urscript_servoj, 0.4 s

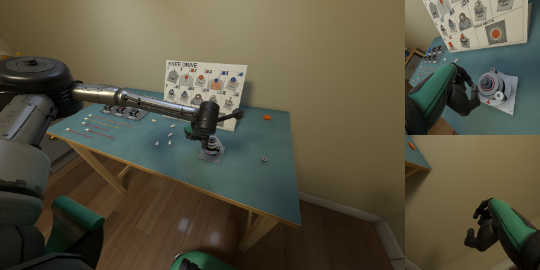R joints 101 117 -112 135 -10 -27 67, 453 -438 132, 62 -33 -71, 78 23 58, 15, tips 17 26 107, 17 68 108, 6 43 74, -10 40 66, -21 39 60. L joints 111 48 -114 122 58 -92 119, 469 192 66, 0 1 -100, -73 -68 -1, 3, tips 20 -33 106, 18 -59 108, 7 -44 66, -10 -40 59, -21 -39 54. Torso joints 242. Base. Head 22 36. Camera 135 33 450, 67 30 -68, 37 -93 -5
servoj([1.7633, 2.0347, -1.9591, 2.3559, -0.1764, -0.4758, 1.1694]) # right
rq_move(216) # right
set_thumb([0.017, 0.026, 0.107]) # right
set_index([0.017, 0.068, 0.108]) # right
set_middle([0.006, 0.043, 0.074]) # right
set_ring([-0.010, 0.040, 0.066]) # right
set_little([-0.021, 0.039, 0.060]) # right
servoj([1.9446, 0.8339, -1.9894, 2.1316, 1.0099, -1.6048, 2.0815]) # left
rq_move(246) # left
set_thumb([0.020, -0.033, 0.106]) # left
set_index([0.018, -0.059, 0.108]) # left
set_middle([0.007, -0.044, 0.066]) # left
set_ring([-0.010, -0.040, 0.059]) # left
set_little([-0.021, -0.039, 0.054]) # left
set_torso([0.242])
set_base([0.000, 0.000, 0.0000])
set_head([0.3839, 0.6270])

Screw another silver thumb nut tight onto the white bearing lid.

servoj([1.7760, 2.0204, -1.9906, 2.3384, -0.2036, -0.4763, 1.1882]) # right
rq_move(217) # right
set_middle([0.006, 0.044, 0.073]) # right
set_little([-0.021, 0.040, 0.060]) # right
servoj([1.9569, 0.9759, -2.0338, 2.2011, 0.8801, -1.3367, 1.7010]) # left
rq_move(255) # left
set_thumb([0.021, -0.055, 0.092]) # left
set_index([0.023, -0.037, 0.092]) # left
set_middle([0.007, -0.044, 0.064]) # left
set_ring([-0.010, -0.041, 0.057]) # left
set_little([-0.021, -0.041, 0.052]) # left
set_torso([0.247])
set_base([0.000, 0.000, -0.0003])
